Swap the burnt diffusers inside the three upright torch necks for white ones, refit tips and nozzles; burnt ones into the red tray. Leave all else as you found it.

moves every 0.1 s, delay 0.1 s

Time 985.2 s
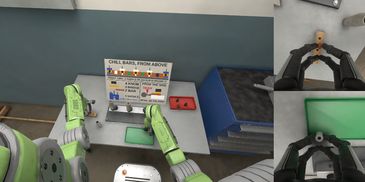C555 R521715324500600501400500509013t518486646i518515646m482504646r482494646e545640252 L409706352500600500507500400009t519513646i518488646m482494643r482506643e437628281 E505555

R500484498 Li497512495
R500481499 Li497512495
R500479499 Li497512495
R498477498 Li497512495
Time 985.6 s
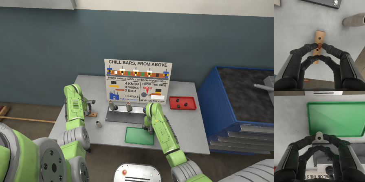C555 R520708324500600501400500508013t518486646i518515646m482504646r482494646e545639251 L409706352500600500507500400009t519513646i518488646m482494643r482506643e437628282 E505555

R497475498 Li497512495
R497474497 Li497512495
R496472498 Li497512495
R495471498e498490504 Li497512495e500501501
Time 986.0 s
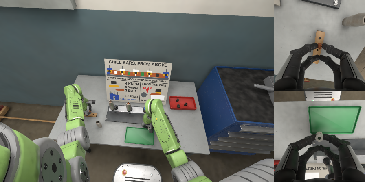C555 R519697323500600501400499508013t518486646i518515646m482504646r482494646e545638250 L409706352500600500507500400009t519513646i518488646m482494643r482506643e437628282 E505555

R495469500 Li497512495
R495468501 Li497512495
R495468503 Li497512495
R494468505 Li497512495
